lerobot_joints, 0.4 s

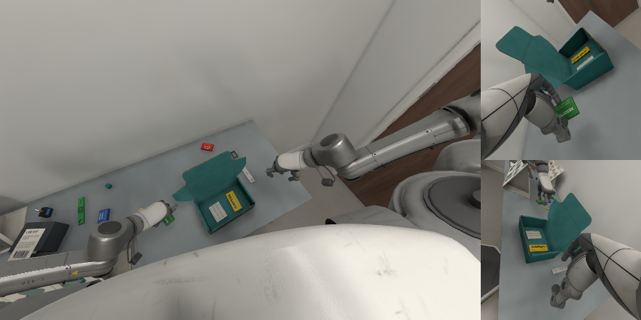R joints 68 85 -127 137 -15 -18 71, 355 -234 222, 0 0 -100, 46 89 0, 36, tips 13 15 126, 16 87 128, 7 47 80, -11 44 71. L joints 29 74 -100 128 -32 -37 66, 345 238 119, 22 11 -97, -54 84 -2, 20, tips 16 -26 123, 18 -74 123, 7 -49 67, -11 -47 60. Torso joints 933. Base. Head -13 58. Camera 120 -15 798, 52 -12 -85, -23 -97 0
{"right_j1.pos": 68.3, "right_j2.pos": 84.7, "right_j3.pos": -127.2, "right_j4.pos": 137.3, "right_j5.pos": -15.1, "right_j6.pos": -17.6, "right_j7.pos": 71.3, "right_grip.pos": 35, "right_thumb_x.pos": 13.4, "right_thumb_y.pos": 14.8, "right_thumb_z.pos": 126.4, "right_index_x.pos": 16.4, "right_index_y.pos": 87.0, "right_index_z.pos": 127.7, "right_middle_x.pos": 6.8, "right_middle_y.pos": 47.3, "right_middle_z.pos": 80.4, "right_ring_x.pos": -10.7, "right_ring_y.pos": 43.7, "right_ring_z.pos": 71.5, "left_j1.pos": 29.3, "left_j2.pos": 74.3, "left_j3.pos": -100.0, "left_j4.pos": 128.5, "left_j5.pos": -31.6, "left_j6.pos": -36.6, "left_j7.pos": 66.2, "left_grip.pos": 19, "left_thumb_x.pos": 15.5, "left_thumb_y.pos": -25.6, "left_thumb_z.pos": 122.6, "left_index_x.pos": 18.2, "left_index_y.pos": -74.2, "left_index_z.pos": 122.7, "left_middle_x.pos": 6.8, "left_middle_y.pos": -49.0, "left_middle_z.pos": 67.5, "left_ring_x.pos": -10.6, "left_ring_y.pos": -47.1, "left_ring_z.pos": 60.2, "t1.pos": 933.4, "forward.pos": 0.0, "left.pos": 0.0, "turn_left.pos": 0.0, "pan.pos": -13.4, "tilt.pos": 57.7}

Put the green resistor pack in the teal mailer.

{"right_j1.pos": 67.9, "right_j2.pos": 84.6, "right_j3.pos": -126.9, "right_j4.pos": 137.1, "right_j5.pos": -15.3, "right_j6.pos": -17.6, "right_j7.pos": 71.4, "right_grip.pos": 35, "right_thumb_x.pos": 13.7, "right_thumb_y.pos": 14.7, "right_thumb_z.pos": 126.4, "right_index_x.pos": 16.5, "right_index_y.pos": 86.5, "right_index_z.pos": 127.3, "right_middle_x.pos": 6.8, "right_middle_y.pos": 47.3, "right_middle_z.pos": 80.5, "right_ring_x.pos": -10.7, "right_ring_y.pos": 43.7, "right_ring_z.pos": 70.8, "left_j1.pos": 36.5, "left_j2.pos": 59.4, "left_j3.pos": -107.0, "left_j4.pos": 129.8, "left_j5.pos": -23.6, "left_j6.pos": -46.6, "left_j7.pos": 56.9, "left_grip.pos": 5, "left_thumb_x.pos": 15.5, "left_thumb_y.pos": -33.7, "left_thumb_z.pos": 120.6, "left_index_x.pos": 17.9, "left_index_y.pos": -68.5, "left_index_z.pos": 122.1, "left_middle_x.pos": 6.8, "left_middle_y.pos": -48.1, "left_middle_z.pos": 68.1, "left_ring_x.pos": -10.6, "left_ring_y.pos": -47.1, "left_ring_z.pos": 60.2, "t1.pos": 934.8, "forward.pos": 0.0, "left.pos": 0.0, "turn_left.pos": 0.0, "pan.pos": -13.4, "tilt.pos": 57.7}
